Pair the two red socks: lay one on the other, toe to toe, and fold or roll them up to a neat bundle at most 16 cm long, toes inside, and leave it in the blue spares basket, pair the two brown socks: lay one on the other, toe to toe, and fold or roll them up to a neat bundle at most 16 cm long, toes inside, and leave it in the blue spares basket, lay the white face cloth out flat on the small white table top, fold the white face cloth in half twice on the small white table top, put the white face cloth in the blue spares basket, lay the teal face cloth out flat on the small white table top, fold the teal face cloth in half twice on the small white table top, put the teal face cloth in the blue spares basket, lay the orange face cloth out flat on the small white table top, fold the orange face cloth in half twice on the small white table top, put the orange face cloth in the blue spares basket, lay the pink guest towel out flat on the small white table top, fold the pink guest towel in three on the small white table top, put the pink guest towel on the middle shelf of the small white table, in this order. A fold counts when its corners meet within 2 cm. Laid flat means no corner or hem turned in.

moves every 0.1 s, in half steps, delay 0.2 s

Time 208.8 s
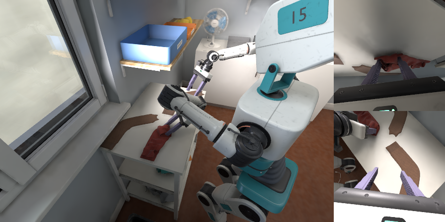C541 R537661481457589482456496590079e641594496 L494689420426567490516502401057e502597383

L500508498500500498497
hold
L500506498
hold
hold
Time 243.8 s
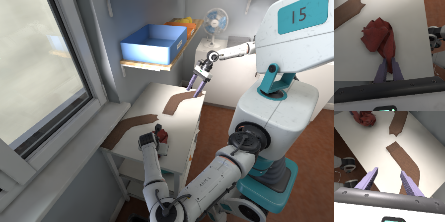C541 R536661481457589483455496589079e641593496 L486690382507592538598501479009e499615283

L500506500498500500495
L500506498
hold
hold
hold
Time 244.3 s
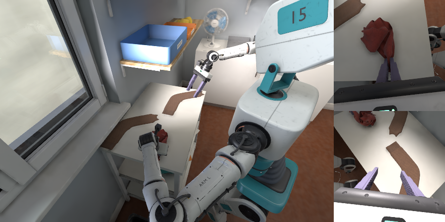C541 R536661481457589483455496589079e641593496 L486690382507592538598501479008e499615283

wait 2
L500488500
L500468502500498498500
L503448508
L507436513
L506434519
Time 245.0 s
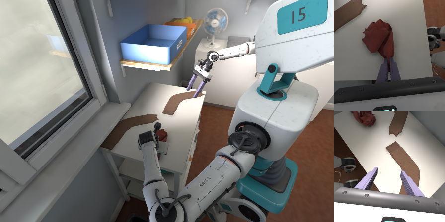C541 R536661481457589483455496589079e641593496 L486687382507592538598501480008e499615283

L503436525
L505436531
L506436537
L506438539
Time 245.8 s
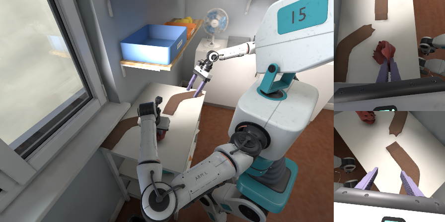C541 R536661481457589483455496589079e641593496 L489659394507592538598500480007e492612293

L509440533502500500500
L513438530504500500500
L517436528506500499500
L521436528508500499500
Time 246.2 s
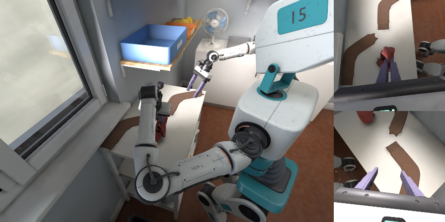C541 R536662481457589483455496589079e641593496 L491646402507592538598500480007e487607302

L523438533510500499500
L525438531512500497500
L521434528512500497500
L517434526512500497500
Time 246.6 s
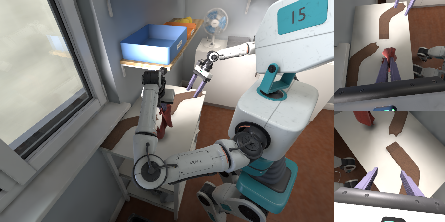C541 R536661481457589483455496589079e641593496 L495632409508590543598501480007e486602308

L517438526512500497500
L516436524512500497500e500478514
L516434520512500497500e503474512
L514430516512500497500
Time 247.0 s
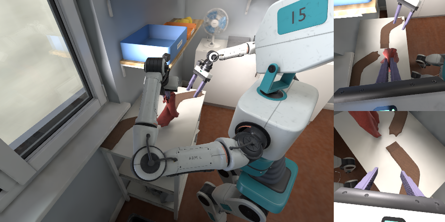C541 R536661481457589483455496589079e641593496 L499617415510585551598500480007e485598313

L517428514510500497500
L515428514510500499500
L513428513510500499500
L511426511512500497500
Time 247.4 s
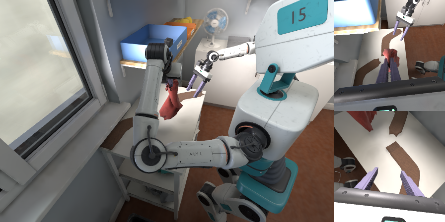C541 R536661481457589483455496589079e641593496 L503602418512581558598500480007e486593316

L511430509512500497500
L509442507510500499500
L505460507506500499500
L502478504
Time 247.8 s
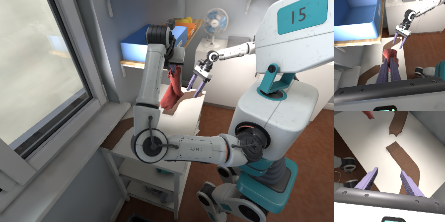C541 R536661481457589483455496589079e641593496 L506586421513575564598500480007e487588320

hold
hold
hold
hold
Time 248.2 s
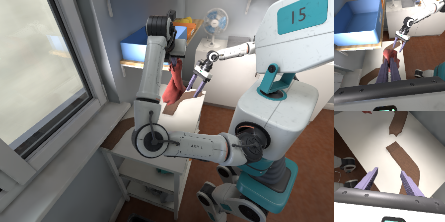C541 R536661481457589483455496589079e641593496 L506580421514574566598500480007e487586322

hold
hold
hold
hold
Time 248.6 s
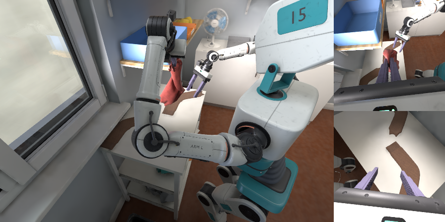C541 R536661481457589483455496589079e641593496 L506580421514573566598500480007e487586322

hold
hold
hold
hold
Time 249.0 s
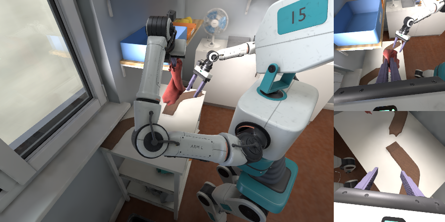C541 R536661481457589483455496589079e641593496 L506580421514574566598500480007e487586322

hold
hold
hold
hold
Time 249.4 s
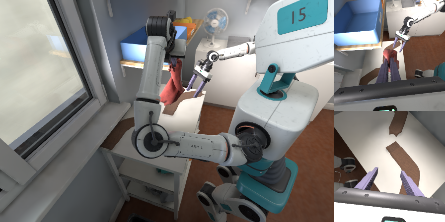C541 R536661481457589483455496589079e641593496 L506580421514574566598500480007e487586322

hold
hold
hold
hold
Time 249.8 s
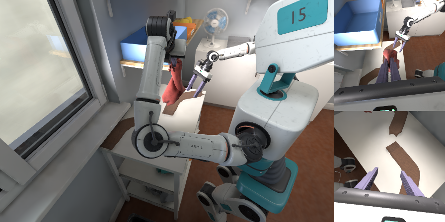C541 R536661481457589483455496589079e641593496 L506580421514574566598500480007e487586322

hold
hold
hold
hold
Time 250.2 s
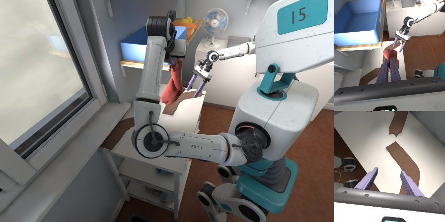C541 R536661481457589483455496589079e641593496 L506580421514574566598500480007e487586322

hold
hold
hold
hold
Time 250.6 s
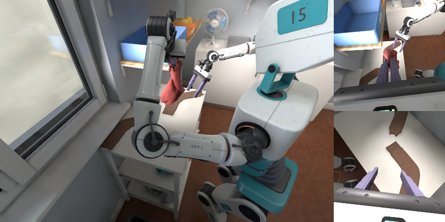C541 R536661481457589483455496589079e641593496 L506580421514574566598500480007e487586322

hold
hold
hold
hold
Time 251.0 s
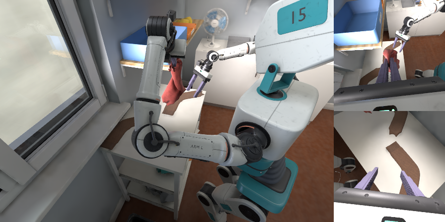C541 R536661481457589483455496589079e641593496 L506580421514574566598500480007e487586322

hold
hold
hold
hold
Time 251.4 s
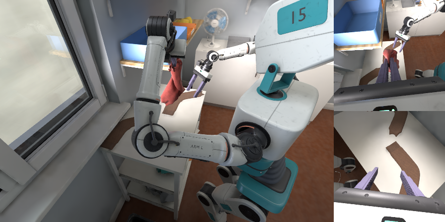C541 R536661481457589483455496589079e641593496 L506580421514574566598500480007e487586322

hold
R499500492497498508500
R496498481492494515503
R497498474488492521500 L500500500
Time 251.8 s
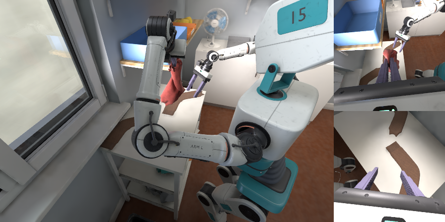C541 R536661481457588482455496589079e642594496 L506580421514574566598500480007e487586322

R495498467485492525500
R496496465483490526500
R498496466483490526496
R497494468483490526500
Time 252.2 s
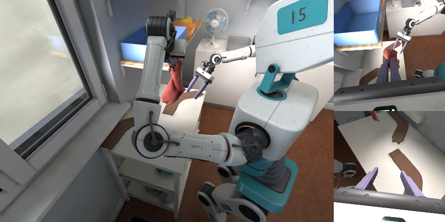C541 R536661476446580474452496587079e648599497 L506581421514573566598500480007e487586322

R495492467483490526492
R493494469483490526500
R493498469481490526500
R495498469481490524500
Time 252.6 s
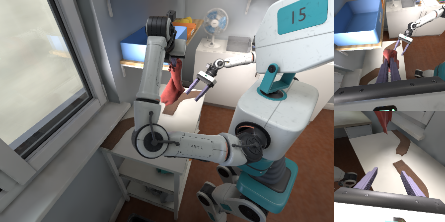C541 R535660469434564460446496584074e654609497 L506581421514573566598500480007e487586322

R495498469481492524500
R496498465479492524500
R496500463479490524496
R494500465479490524500
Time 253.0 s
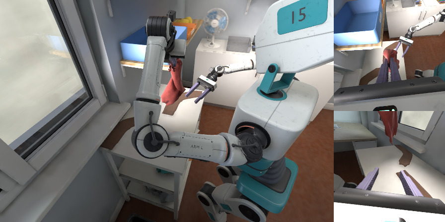C541 R535659462427544448441496580074e656619497 L506581421514574566598500480007e487586322

R491500469479490524500
R493498473484492520500
R496498481489496513500
R499498492493498507500
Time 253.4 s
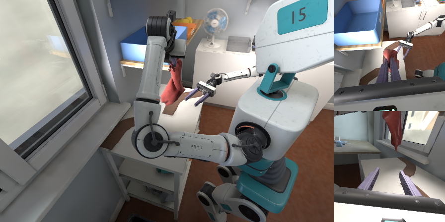C541 R533659455425522437435497576070e655632495 L506581421514574566598500480007e487586322

R500500496
hold
hold
R506500515504500496500 L505508507
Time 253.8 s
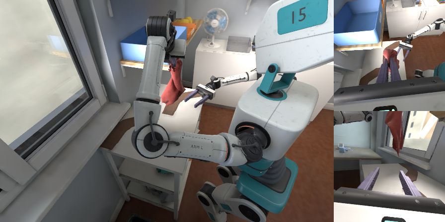C541 R533659453425513435434497575070e654636494 L506581421514574566598500480007e487586322

R515498532507500493500e509470507 L511516513500498500500
R521498545509500489500 L514526518498496500500
R526498553511500487500 L516534518498496500500e500500500
R526496557513500487500 L520542522498496502500
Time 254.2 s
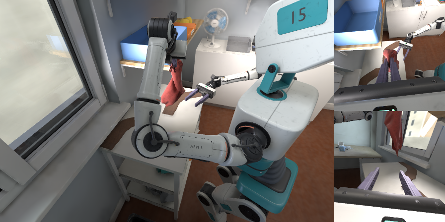C541 R534659456426516435434497575070e655633495 L507582423513574566598500481007e487586322

R524494555514500485500 L522546522496494502500
R519496548514500485500 L522550522496494500500
R514496540514500485500 L518550520496494500500
R509498533514500485500 L514554516494494501500
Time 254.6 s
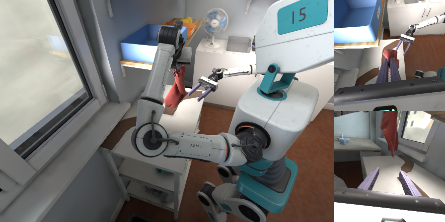C541 R540658468428530437434497575070e659626496 L512591427510576565599500484007e487587323

R507498527513498487500 L514554516494494501500
R506498523511498487500 L514554518494494501500
R506498523511500487500 L514556518492496501500
R506498519511500489500 L515558514492496501500
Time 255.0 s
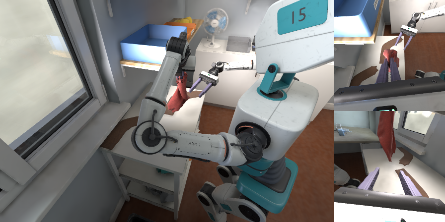C541 R542657475432543441433496574070e658621496 L515603431507578562599500489007e486588326

R505496513511500491500 L515558510492494501500
R501498506509500493500 L512548505494496499500e499502510
R498500502505500494500 L506532503496498500500
R498500500502500496500 L502516500498498500500
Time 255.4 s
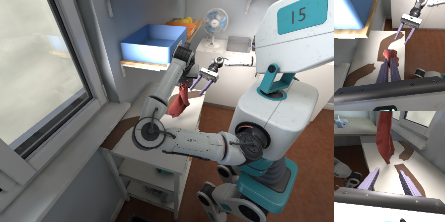C541 R543656479436554445432496574070e657618497 L519616435504582557600500493007e485590330

hold
hold
hold
hold
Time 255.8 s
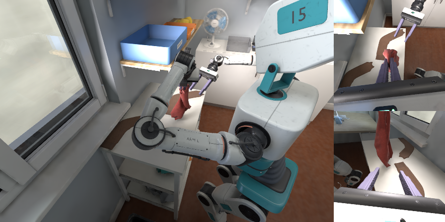C541 R543656479438557446432496574070e656616497 L520620435503583556600500494007e485590330

hold
L497508492
L494518481498500500500
R500500500 L491528473496500500500
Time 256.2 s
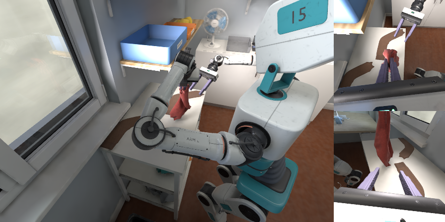C541 R543656479438557446432496574070e656616497 L520620435504583556600500494007e485590330

L489534469
L489536469496498502500
L489536471
L487536472496500500500
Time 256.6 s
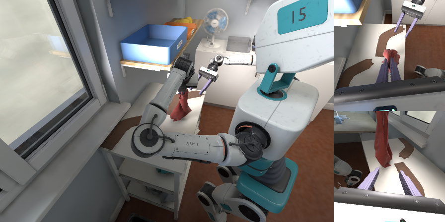C541 R543656479438557446432496574070e656616497 L518626430504584554600500494007e484593325

L485534470496500500500
L485534470496500500500
L485536472496500502500
L483536472496502502500
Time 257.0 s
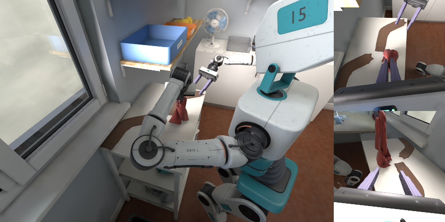C541 R543656479438557446432496574070e656616497 L515634423503585552600500494007e484598318

L481534470496502500500
L481532470496502500500
L483534472496504500500
L481534472496504502500
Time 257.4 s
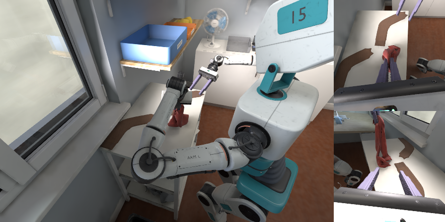C541 R543656479438557446432496574070e656616497 L511642417503587550600500493007e485602311

L481534470498504502500
L481534470498506500500
L479532472496506500500
L479530472496506502500
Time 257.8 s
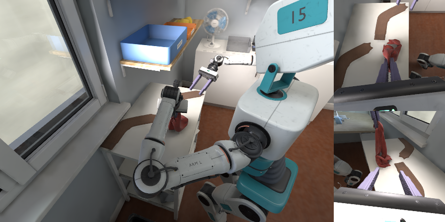C541 R543656479438557446432496574070e656616497 L507649411504588547599501490007e487607304

L479530470496508502500
L477530467498510500500
L475528467498514500500
L475528469498516502500
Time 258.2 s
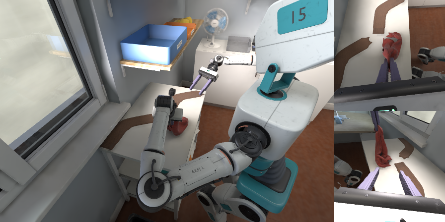C541 R543656479438557446432496574070e656616497 L502656404507589545599501484007e490610297

L475528471496516502500
L475530473496516502500
L475530475498518502500
L475532475498520500500
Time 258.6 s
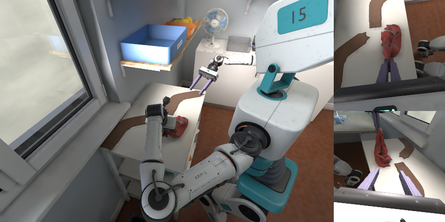C541 R543656479438557446432496574070e656616497 L497662397511590542596500473007e492612292

L472534477498520502500
L472536477498518502500
L472534477496518502500
L472532479498520502500
